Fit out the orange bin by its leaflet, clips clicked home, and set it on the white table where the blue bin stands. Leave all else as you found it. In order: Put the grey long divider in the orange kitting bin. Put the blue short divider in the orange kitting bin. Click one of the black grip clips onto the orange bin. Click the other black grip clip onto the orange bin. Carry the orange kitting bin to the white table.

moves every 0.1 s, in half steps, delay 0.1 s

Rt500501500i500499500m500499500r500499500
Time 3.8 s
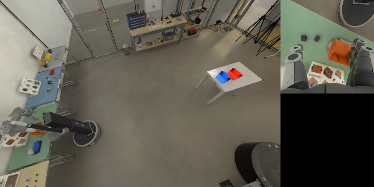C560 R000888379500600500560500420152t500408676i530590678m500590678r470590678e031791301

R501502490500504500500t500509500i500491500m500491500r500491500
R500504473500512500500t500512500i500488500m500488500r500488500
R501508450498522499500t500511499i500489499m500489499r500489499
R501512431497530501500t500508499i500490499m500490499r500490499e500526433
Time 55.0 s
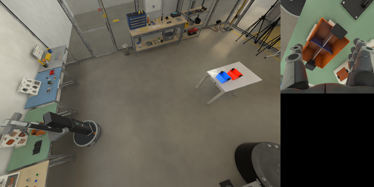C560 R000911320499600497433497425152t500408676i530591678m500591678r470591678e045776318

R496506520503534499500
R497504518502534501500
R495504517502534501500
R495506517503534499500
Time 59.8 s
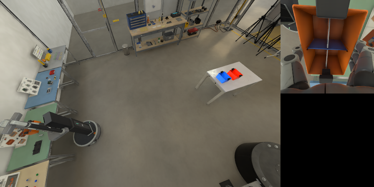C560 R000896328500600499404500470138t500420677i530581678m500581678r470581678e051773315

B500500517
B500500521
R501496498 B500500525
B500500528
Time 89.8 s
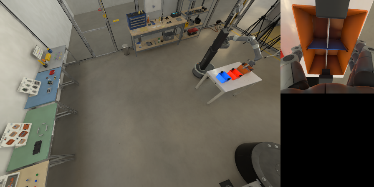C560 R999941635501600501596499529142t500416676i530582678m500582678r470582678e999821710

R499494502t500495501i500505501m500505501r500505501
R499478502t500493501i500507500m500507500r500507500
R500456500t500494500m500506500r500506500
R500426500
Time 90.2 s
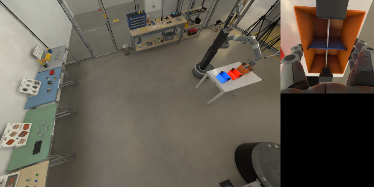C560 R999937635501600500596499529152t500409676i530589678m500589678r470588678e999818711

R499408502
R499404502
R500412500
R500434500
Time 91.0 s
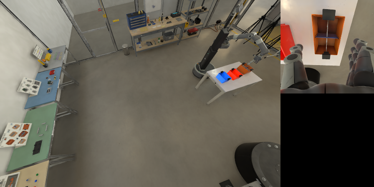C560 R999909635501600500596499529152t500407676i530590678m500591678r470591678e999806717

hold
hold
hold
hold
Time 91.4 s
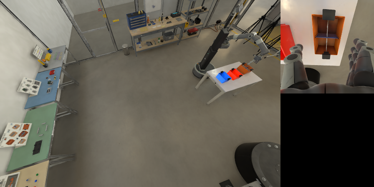C560 R999909635501600501596499529152t500407676i530590678m500591678r470591678e999806716

hold
hold
hold
hold
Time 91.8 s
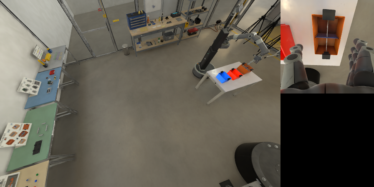C560 R999909635501600501596499529152t500407676i530590678m500591678r470591678e999806716

done
